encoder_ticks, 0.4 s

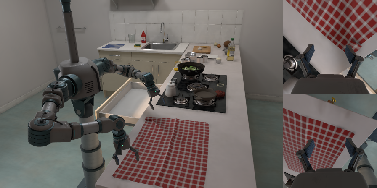R joints 86 68 -100 122 -110 72 -52, 427 -306 1014, 22 -1 -98, -92 -34 -20, 89. L joints 12 65 -21 130 -126 77 -4, 412 308 1009, 41 -13 -90, -71 -66 -23, 89. Torso joints 480. Base. Camera 823 -1125 1792, -32 85 -42, 94 34 -4
3030,2826,908,3437,800,2872,1452,89,2188,2793,1808,3531,620,2926,2004,89,480,0,0,2048

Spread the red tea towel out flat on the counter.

3041,2732,923,3306,883,2899,1484,92,2433,2648,1663,3389,627,3117,1821,92,481,0,0,2048
